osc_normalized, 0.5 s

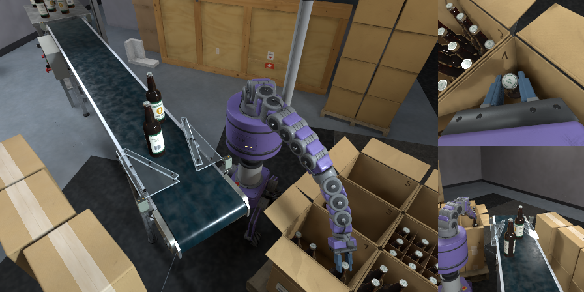R 538 632 753, 53 39 -75, 60 -80 0, 32. Base. Camera 1191 403 1875, -64 -34 -69, -47 88 0

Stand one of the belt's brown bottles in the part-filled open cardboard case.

[0.000, 0.003, -0.206, 0.000, 0.000, 0.000, 1.00, 0.000, 0.000, 0.000]
